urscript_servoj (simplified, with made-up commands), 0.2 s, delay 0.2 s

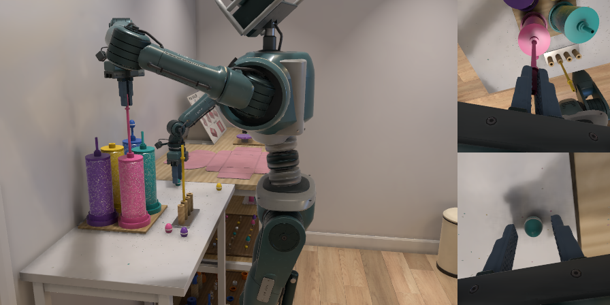R joints 80 60 -117 95 -99 55 -140, 421 -351 29, 0 1 -100, -2 -100 -1, 43. L joints 113 23 -91 90 -69 98 -142, 446 61 400, 0 0 -100, -50 -86 0, 7. Torso joints 493. Base. Camera -74 1303 587, 16 -95 -25, -99 -17 0
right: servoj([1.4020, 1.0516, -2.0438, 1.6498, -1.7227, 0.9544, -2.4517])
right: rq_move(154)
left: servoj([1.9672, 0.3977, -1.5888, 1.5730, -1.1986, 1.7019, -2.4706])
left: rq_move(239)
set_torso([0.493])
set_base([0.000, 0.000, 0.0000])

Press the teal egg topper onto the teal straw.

right: servoj([1.3686, 1.0286, -2.0472, 1.6164, -1.7303, 0.9214, -2.4505])
right: rq_move(229)
left: servoj([1.8351, 0.4272, -1.6986, 1.6892, -1.3355, 1.5302, -2.4264])
left: rq_move(255)
set_torso([0.494])
